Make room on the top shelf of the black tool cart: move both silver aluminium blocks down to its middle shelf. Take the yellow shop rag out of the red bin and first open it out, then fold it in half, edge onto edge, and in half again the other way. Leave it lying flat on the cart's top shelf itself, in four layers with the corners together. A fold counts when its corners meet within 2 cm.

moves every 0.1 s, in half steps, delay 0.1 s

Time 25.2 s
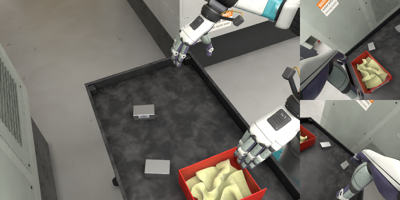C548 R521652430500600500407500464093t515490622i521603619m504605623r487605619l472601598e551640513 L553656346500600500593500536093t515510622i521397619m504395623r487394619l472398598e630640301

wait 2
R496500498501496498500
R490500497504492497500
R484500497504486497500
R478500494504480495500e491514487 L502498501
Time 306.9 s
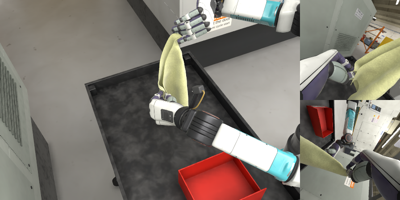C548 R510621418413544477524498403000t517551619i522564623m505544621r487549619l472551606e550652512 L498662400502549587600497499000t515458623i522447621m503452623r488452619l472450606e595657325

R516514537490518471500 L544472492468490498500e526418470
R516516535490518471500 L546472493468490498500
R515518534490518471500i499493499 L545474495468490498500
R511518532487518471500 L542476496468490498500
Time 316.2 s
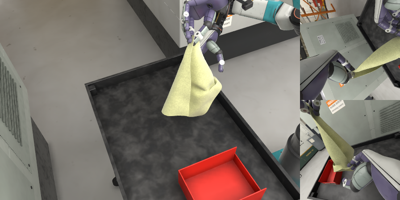C548 R536658419534548419406524475036t515522622i521573623m504573623r487573619l472576608e569666535 L516614402468547418586479454000t514457622i523447621m503452623r488452619l472450606e603589366

hold
hold
R503506508
R506512516
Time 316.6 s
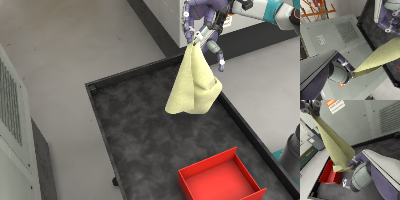C548 R536658419534548419406524475036t515522622i521573623m504573623r487573619l472576608e570665535 L517614402468547418586479454000t514457622i523447621m503452623r488452619l472450606e603589366

R507516521
R507518521
R506518521500500500500i499499499
R503518521500502500500i498498499
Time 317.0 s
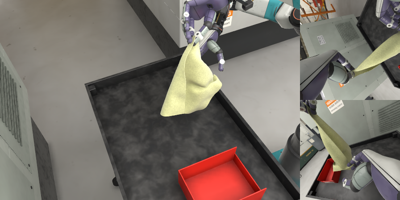C548 R537662424533548419406523475037t515522622i523575623m504573623r487573619l472576608e576662541 L517615402468547418586479454000t515457622i523446621m503452623r488452619l472450606e603589366

R489514519498506504500i497496499 L501494498497500501500
R471508513495508506500i496495499 L499492497t503477489e506494505
R457502510492512507500 L497490496496502503500
R449496509490514511500i495494499 L498492499496504505500i497513495
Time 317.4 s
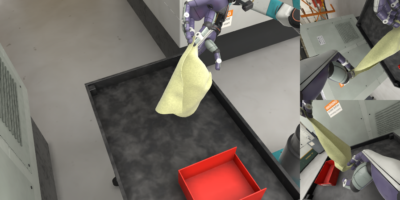C548 R532663427527545415404517479037t515522622i523575623m504573623r487573619l472576608e580660544 L516615402467546417586479454000t515456622i523446621m503452623r488452619l472450606e604589367

R447494508489516513500i496495500 L498492499493504505500
R447494508488516512500 L498492499491506505500
R448494506488514510500 L500494500491508505500
R451494505490514511500 L500494500491508505500
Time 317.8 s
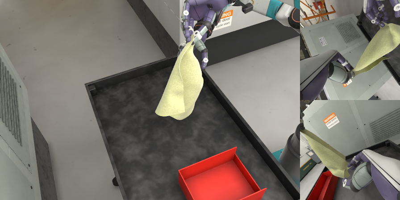C548 R520660428514539409401507488035t515522622i520571623m504572623r487573619l472576608e579662543 L516614402462540417585479451000t514456622i521446621m503452623r488452619l472450606e605588366

R460496505491512509500 L498496499491506505500
R471498506493510505500i499500500e495502496 L497496501491506505500
R485500504m501501500 L499496502493506505500
R495500502i499501500 L501496498494504504500
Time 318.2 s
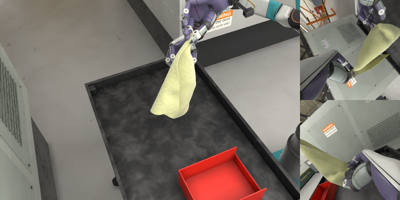C548 R512659429505534406400500495035t515522622i520570623m504573623r487573619l472576608e578663542 L515613403457533416583479449000t514456622i521445621m503452623r488452619l472450606e605587366

Ri499502500m500502500 L501496498
L500496500497502501500
Ri499502500
hold
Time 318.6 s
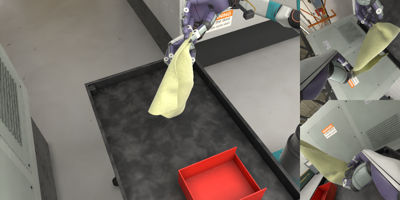C548 R512659429504534406400500495036t515522622i520572623m504574623r487573619l472576608e578663542 L515613403455530416582479448000t514456622i521445621m503452623r488452619l472450606e606587365

Ri499502500
hold
Rm501500500
Ri499501500
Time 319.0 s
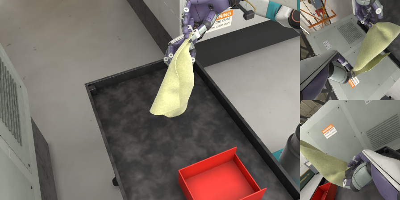C548 R512659429504534406400500495037t515522622i521573623m504574623r487573619l472576608e578663542 L515613403455530416582479448000t514456622i521445621m503452623r488452619l472450606e606587365

hold
Rm500499500
hold
hold
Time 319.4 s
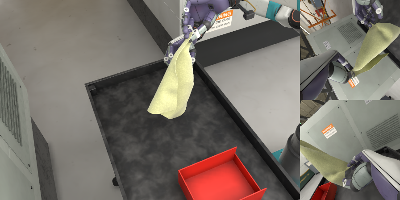C548 R512659429504534406400500495037t515522622i521573623m504574623r487573619l472576608e578663542 L515612402455530416583479448000t514456622i521445621m503452623r488452619l472450606e606587365

hold
hold
hold
hold
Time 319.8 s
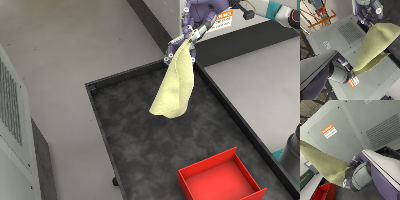C548 R512659429504534406400500495036t515522622i521573623m504573623r487573619l472576608e578663542 L515612402455530416583479448000t514456622i521445621m503452623r488452619l472450606e606587365

hold
hold
hold
Rm500500501
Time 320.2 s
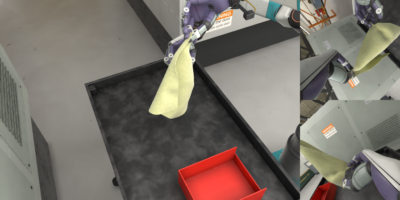C548 R512659429504534406400500495036t515522622i521573623m504573623r487573619l472576608e578663542 L515612402455530416582479448000t514456622i521445621m503452623r488452619l472450606e606587365

hold
hold
Rm500499500
hold
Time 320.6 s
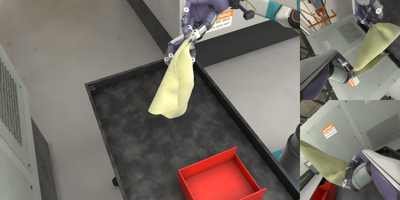C548 R512659429504534406400500495036t515522622i521573623m504573624r487573619l472576608e578663542 L515612402455530416582479448000t514456622i521445621m503452623r488452619l472450606e606587365

hold
Rm500500499
hold
hold
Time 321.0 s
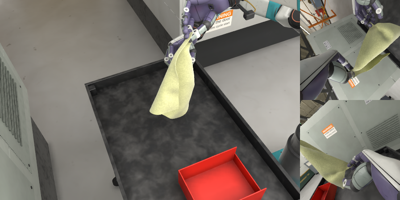C548 R512659429504534406400500495036t515522622i521573623m504573623r487573619l472576608e578663542 L515612402455530416582479448000t514456622i521445621m503452623r488452619l472450606e606587365

hold
hold
hold
Rm501501500
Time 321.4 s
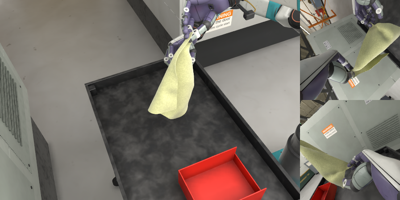C548 R512659429504534406400500495036t515522622i521573623m504573623r487573619l472576608e578663542 L515612402455530416582479448000t514456622i521445621m503452623r488452619l472450606e606587365

hold
hold
hold
hold
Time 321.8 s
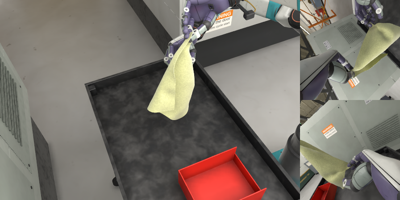C548 R512659429504534406400500495036t515522622i521573623m504573623r487573619l472576608e578663542 L515612402455530416582479448000t514456622i521445621m503452623r488452619l472450606e606587365

hold
hold
hold
hold
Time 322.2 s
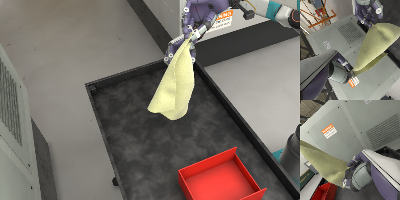C548 R512659429504534406400500495036t515522622i521573623m504573623r487573619l472576608e578663542 L515612402455530416582479448000t514456622i521445621m503452623r488452619l472450606e606587365

hold
Rm500500501
hold
hold
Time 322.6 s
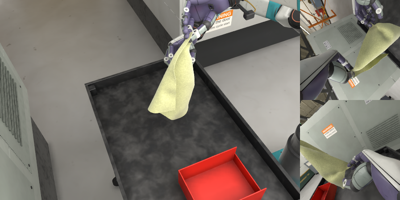C548 R512659429504534406400500495036t515522622i521573623m504573623r487573619l472576608e578663542 L515612402455530416582479448000t514456622i521445621m503452623r488452619l472450606e606587365

hold
hold
hold
Rm500500499
hold
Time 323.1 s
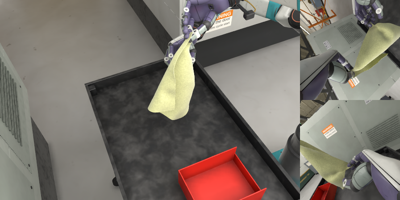C548 R512659429504534406400500495036t515522622i521573623m504573624r487573619l472576608e578663542 L515612402455530416582479448000t514456622i521445621m503452623r488452619l472450606e606587365

hold
hold
hold
R506496496
R514488489
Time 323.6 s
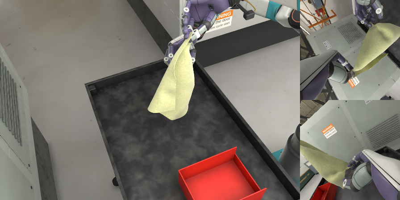C548 R512659429504534406400500495036t515522622i521573623m504573623r487573619l472576608e578663542 L515612403455530416582479448000t514456622i521445621m503452623r488452619l472450606e606587365

R520482486
R523478485
R520480486
R514486489i501500500
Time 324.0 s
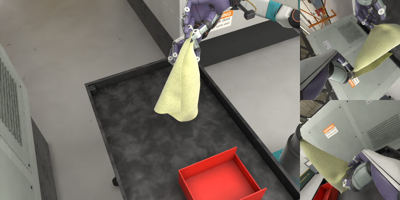C548 R516655425504534406400500496037t515522622i520574623m504573623r487573619l472576608e576664540 L515612402455530416583479448000t514456622i521446621m503452623r488452619l472450606e606587365

R507490495i501499500
hold
hold
hold
